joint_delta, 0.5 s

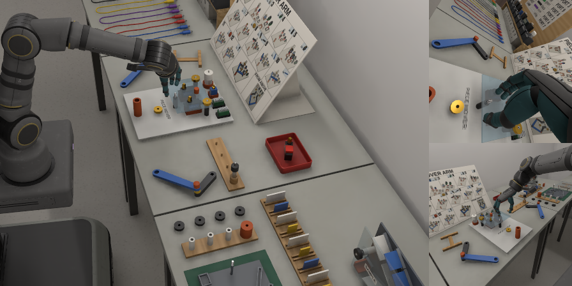R joints -39 9 -45 99 46 65 -85, 472 88 101, 2 0 -100, 45 89 1, 38, tips 13 14 105, 18 64 105, 3 64 105. Torso joints 345. Camera 353 -1159 1134, 14 69 -71, 99 -16 4

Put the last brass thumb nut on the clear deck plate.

R552547530459519651309500t500500500i500500500m500500500
